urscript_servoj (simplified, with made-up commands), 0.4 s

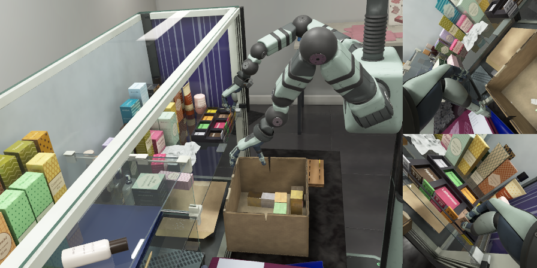R joints 116 43 55 98 42 5 -40, 580 -202 356, -5 13 -99, 99 12 -3, 0, tips 13 32 104, 17 45 106, 3 44 105, -10 39 102. L joints 152 27 14 138 26 22 -9, 436 225 368, 1 1 -100, -100 -1 -1, 81, tips 13 10 103, 18 -89 104, 3 -89 105, -11 -90 102. Torso joints 824. Base. Camera 221 1354 1093, 27 -84 -46, -96 -25 -11
right: servoj([2.0296, 0.7582, 0.9605, 1.7028, 0.7328, 0.0853, -0.6961])
right: rq_move(255)
right: set_thumb([0.013, 0.032, 0.104])
right: set_index([0.017, 0.045, 0.106])
right: set_middle([0.003, 0.044, 0.105])
right: set_ring([-0.010, 0.039, 0.102])
left: servoj([2.6606, 0.4704, 0.2374, 2.4019, 0.4519, 0.3756, -0.1559])
left: rq_move(0)
left: set_thumb([0.013, 0.010, 0.103])
left: set_index([0.018, -0.089, 0.104])
left: set_middle([0.003, -0.089, 0.105])
left: set_ring([-0.011, -0.090, 0.102])
set_torso([0.824])
set_base([0.000, 0.000, 0.0000])

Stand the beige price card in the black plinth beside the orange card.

right: servoj([2.0241, 0.7517, 0.9592, 1.6901, 0.7273, 0.0816, -0.6998])
right: set_thumb([0.012, 0.038, 0.102])
right: set_index([0.017, 0.040, 0.104])
right: set_middle([0.003, 0.043, 0.104])
right: set_ring([-0.010, 0.038, 0.101])
